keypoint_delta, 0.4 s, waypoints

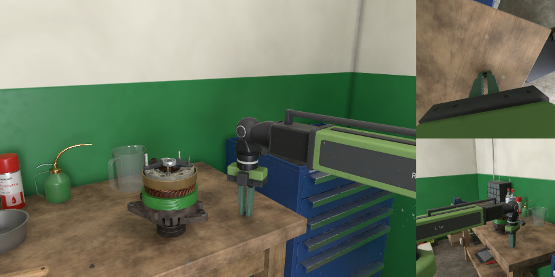R 118 476 908, 0 100 0, 88 0 -47, 11. Camera 493, 0 26 97, 100 -1 0

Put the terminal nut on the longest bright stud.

R500404500509500495490500505
